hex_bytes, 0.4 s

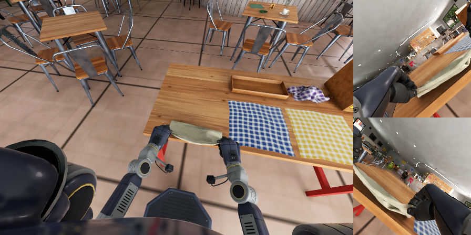R 207 589 267, -1 76 65, 0 -65 76, 0, tips 14 40 125, 19 53 126, 4 50 127, -13 47 122, -28 49 109. L -36 592 327, 26 76 59, -31 64 -70, 0, tips 14 -42 125, 20 -54 127, 3 -52 126, -12 -48 120, -28 -49 109. Base. Head 12 54. Camera 661, 0 81 58, 100 0 0

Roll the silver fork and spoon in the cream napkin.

82572F7AC800800800FFF8008008008008008008008008008008008008008008008048A0807800800800FFF800800800800800800800800800800800800800800800800800800800800
